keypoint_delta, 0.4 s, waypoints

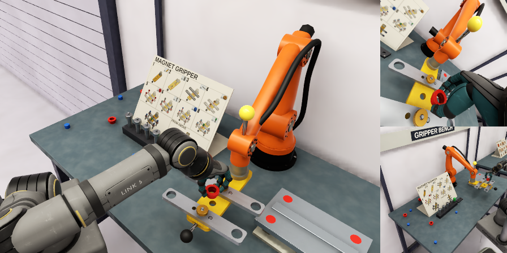R 62 564 502, -1 100 0, 86 1 52, 29, tips 12 16 104, 18 58 105, 4 58 105. Base. Camera 782, 1 60 80, 100 -1 0

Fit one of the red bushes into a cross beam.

R545509438513500506487500494t501512498i500494499m500495498 B500500500
